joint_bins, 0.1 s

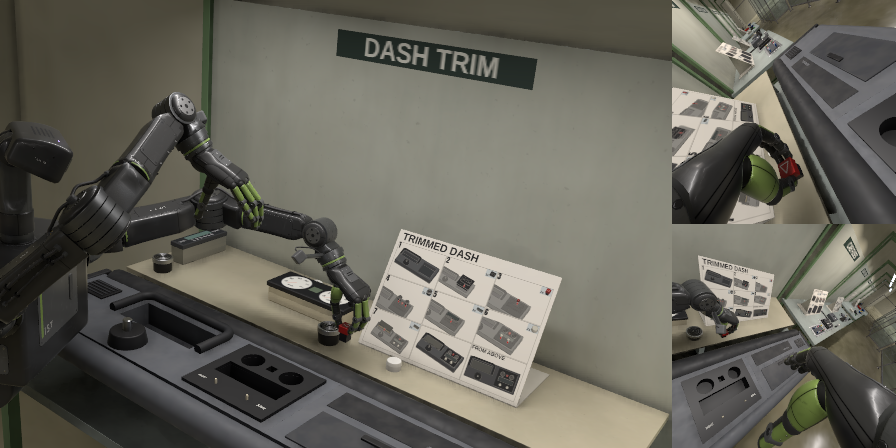R joints 132 1 -76 72 -90 105 -109, 421 71 385, 0 0 -100, 100 0 0, 96, tips 15 -12 123, 21 106 124, 4 106 125, -13 107 122, -28 104 102. L joints 101 42 -102 63 105 -53 -10, 655 281 80, 0 0 -100, -89 46 0, 20, tips 15 -29 124, 23 -64 125, 6 -64 125, -10 -42 56, -22 -42 51. Torso joints 366. Base. Camera 782 -1330 887, -10 94 -33, 99 13 8

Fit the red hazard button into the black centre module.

128 128 128 128 128 128 128 255 128 128 128 128 128 128 128 128 128 128 128 128 128 128 128 125 130 134 130 134 124 111 14 128 128 128 128 128 128 128 128 128 128 128 128 128 128 128 128 128 128 128
